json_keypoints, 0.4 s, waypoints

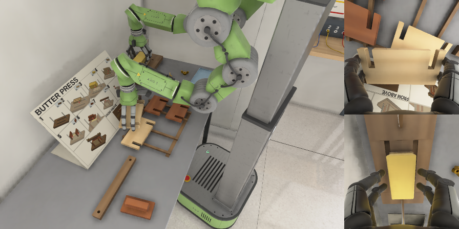R 617 -32 80, 0 -1 -100, -96 -29 0, 69, tips 18 -43 147, 18 43 147, -18 43 147, -18 -43 146. L 348 303 82, 0 -1 -100, -56 83 -1, 126, tips 18 87 138, 18 -88 138, -18 -88 138, -18 87 138. Base. Camera -200 742 819, 41 -54 -74, -79 -61 0
{"right": {"points": [616.2, -30.4, 200.2, 659.4, -19.3, 80.1, 573.8, -44.9, 80.2], "thumb": [18.4, -42.8, 146.7], "index": [18.4, 42.5, 146.7], "middle": [-18.4, 42.8, 146.5], "ring": [-18.4, -42.7, 146.5]}, "left": {"points": [348.0, 304.3, 201.8, 307.7, 363.8, 81.0, 389.0, 242.4, 82.5], "thumb": [18.4, 86.6, 138.4], "index": [18.4, -87.7, 137.5], "middle": [-18.4, -87.8, 137.6], "ring": [-18.4, 87.5, 137.8]}, "base": [0.0, 0.0, 0.000]}

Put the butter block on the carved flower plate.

{"right": {"points": [597.2, -36.7, 233.3, 640.5, -25.5, 113.2, 554.4, -51.3, 113.4], "index": [18.4, 42.9, 146.7], "middle": [-18.4, 43.2, 146.5], "ring": [-18.4, -43.0, 146.5]}, "left": {"points": [334.1, 285.6, 213.2, 288.4, 328.4, 87.4, 379.1, 214.7, 100.6], "thumb": [18.4, 67.8, 146.2], "index": [18.4, -61.4, 147.5], "middle": [-18.4, -61.9, 147.5], "ring": [-18.4, 64.3, 147.4]}}
